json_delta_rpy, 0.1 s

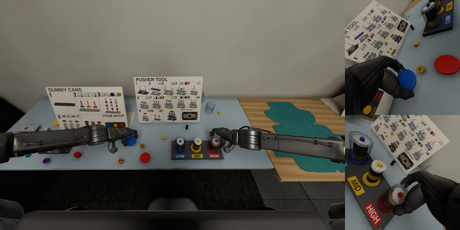R 414 -231 99, -1 2 -100, 94 35 0, 59, tips 12 3 105, 20 75 106, 5 75 105, -8 34 47, -18 35 43. L 429 229 72, 0 0 -100, -77 64 0, 52, tips 13 -6 105, 20 -71 106, 5 -71 105, -8 -35 48, -18 -34 43. Base. Head 0 50. Camera 130 0 651, 64 0 -77, 0 -100 0

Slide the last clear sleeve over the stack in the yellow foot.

{"right": {"position": {"x": 6.8, "y": -0.8, "z": 10.4}, "rotation": {"roll": 0.0, "pitch": 0.0, "yaw": -0.5}, "grip": 0.90, "ring": {"ring_x": 0.0, "ring_y": -0.5, "ring_z": 1.2}, "little": {"little_x": 0.0, "little_y": -0.5, "little_z": 1.5}}, "left": {"position": {"x": -1.1, "y": -20.3, "z": 9.5}, "grip": 0.46}}
